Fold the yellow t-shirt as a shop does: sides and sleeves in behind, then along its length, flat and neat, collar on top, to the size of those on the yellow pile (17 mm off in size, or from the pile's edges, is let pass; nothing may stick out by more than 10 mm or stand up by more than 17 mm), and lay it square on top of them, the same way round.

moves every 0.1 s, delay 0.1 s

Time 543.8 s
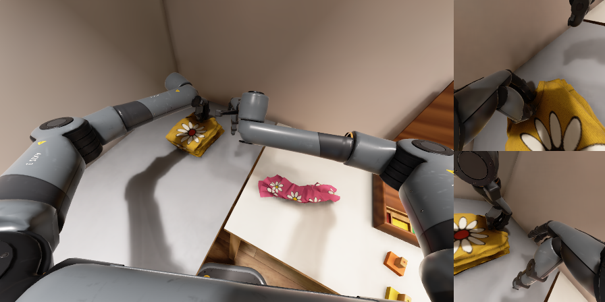C551 R504613378485597519497480598094t517492623i529602625m506602625r482602621e590570297 L470634404495599490456489411010t517464622i525438624m506436624r486438621e416569310

L499499499501500500500t500497499i500503500m500503500r500503500
Lt500497499
Li500502500m500502500r500502500
Lt500498500m500502500r500502500
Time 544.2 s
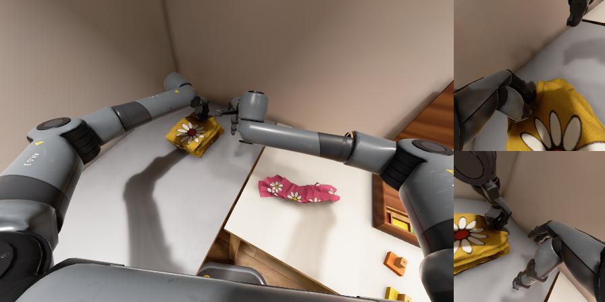C551 R504613378485597519497480598094t517492623i529602625m506602625r482602621e590570296 L469634403495599491456490411004t517460621i525441624m506439624r486442621e415569310

Lt500498500i500502499
Lt500498500i500502499m500502500r500502500
Li500502499
Lt500498500i500502500m500502500
Lr500501500
Lt500497499m500502499r500501500
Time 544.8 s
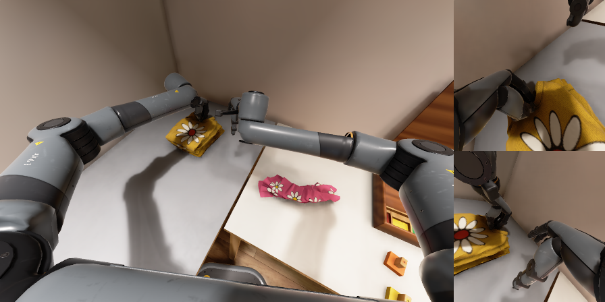C551 R504613378485597519497480598094t517492623i529602625m506602625r482602621e590570296 L469634403495599491456490411000t517459621i524443623m506442624r487445621e416569310

L500498500i500503499m500502499r500502500
L500497500t501496499
L500496500
L501496500
L501495501
